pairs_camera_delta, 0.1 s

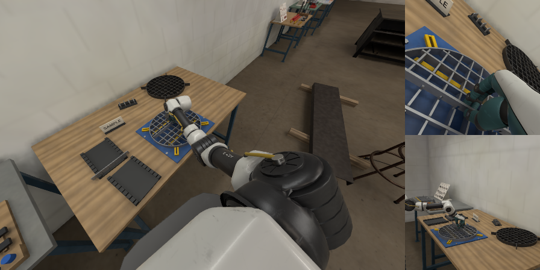R -194 -93 883, -2 59 81, -77 -52 36, 0, tips 15 40 124, 24 53 126, 7 54 126, -10 43 56, -22 42 51. Base. Head -38 52. Camera 699, 0 -61 -79

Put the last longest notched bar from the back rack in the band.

position x=+0 y=+4 z=+4 grip=+1 thumb thumb_x=+2 thumb_y=+15 thumb_z=-5 index index_x=-3 index_y=-8 index_z=-3 middle middle_x=-1 middle_y=-8 middle_z=-4 ring ring_x=+0 ring_y=+0 ring_z=+0 little little_x=+1 little_y=-1 little_z=+0 | base forward=+0 left=+0 turn_left=+0.0
